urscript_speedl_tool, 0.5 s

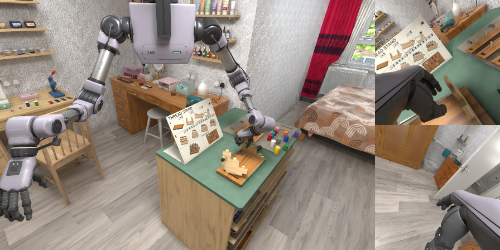R -461 501 403, 0 100 0, 13 0 -99, 96, tips 15 -12 123, 26 105 124, 5 106 125, -16 106 122, -40 102 103. L 347 672 951, 1 100 2, 73 0 -68, 30, tips 15 -25 125, 23 -70 125, 5 -69 125, -11 -40 65, -27 -38 59. Base. Camera 1510, 1 49 87, 100 -2 0

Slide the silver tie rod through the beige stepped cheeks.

speedl(in_tool([0.000, 0.000, 0.000, 0.00, 0.00, 0.00]), a=5) # right
rq_move(0) # right
set_thumb([0.000, 0.000, 0.000]) # right
set_index([0.000, 0.000, 0.000]) # right
set_middle([0.000, 0.000, 0.000]) # right
set_ring([0.000, 0.000, 0.000]) # right
set_little([0.000, 0.000, 0.000]) # right
speedl(in_tool([-0.009, -0.001, -0.049, -0.02, -0.03, -0.02]), a=5) # left
rq_move(172) # left
set_thumb([-0.001, 0.003, 0.001]) # left
set_index([0.000, 0.000, 0.000]) # left
set_middle([0.000, 0.000, 0.000]) # left
set_ring([0.000, 0.000, 0.000]) # left
set_little([0.000, 0.000, 0.000]) # left
set_base([0.000, 0.000, 0.000])
